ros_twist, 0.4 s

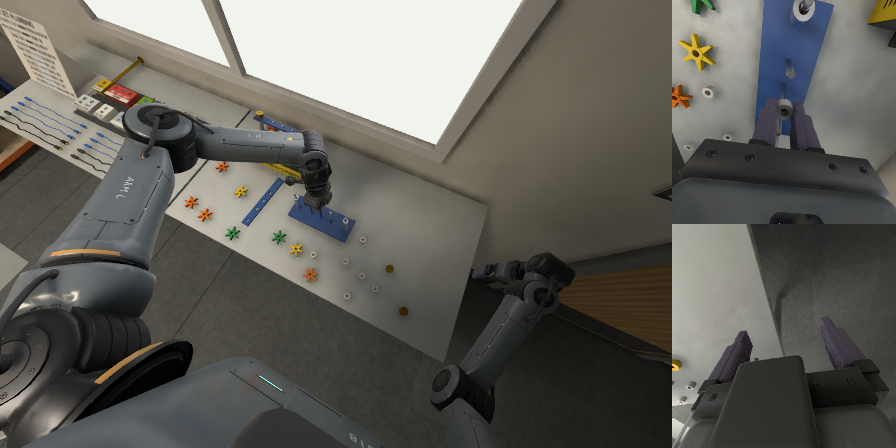R 526 -384 101, 0 0 -100, 0 -100 0, 94. L 495 242 121, 0 0 -100, 100 1 0, 21. Base. Head 28 69. Camera 210 26 850, 32 17 -93, 46 -89 0

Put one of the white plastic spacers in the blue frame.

right_twist: {linear: {x: 0.000, y: 0.000, z: 0.000}, angular: {x: 0.00, y: 0.00, z: 0.00}}
right_gripper: {position: 0.094}
left_twist: {linear: {x: 0.000, y: 0.000, z: -0.127}, angular: {x: 0.00, y: 0.00, z: 0.00}}
left_gripper: {position: 0.016}
cmd_vel: {linear: {x: 0.000, y: 0.000}, angular: {z: 0.000}}
head: {pan: 0.00, tilt: 0.00}
